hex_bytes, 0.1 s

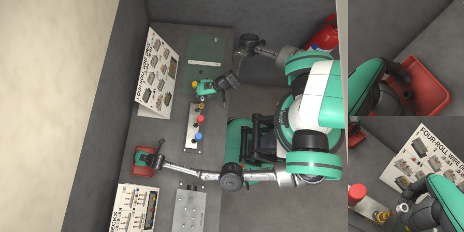R 90 1050 409, 0 100 0, -99 0 14, 9, tips 15 34 124, 24 59 125, 7 59 125, -10 43 55, -22 42 51. L -218 1261 150, 0 100 0, 95 0 -30, 37, tips 15 -20 124, 24 -73 125, 6 -73 125, -10 -41 64, -22 -39 58. Base. Camera 1281, -5 96 29, 100 5 0

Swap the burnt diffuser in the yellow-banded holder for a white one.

800800800800800800FFF8008008008008008008008008008008008008008008008007FF7F08008008009CA80080080080080080080080080080080080080D8007FD800800800
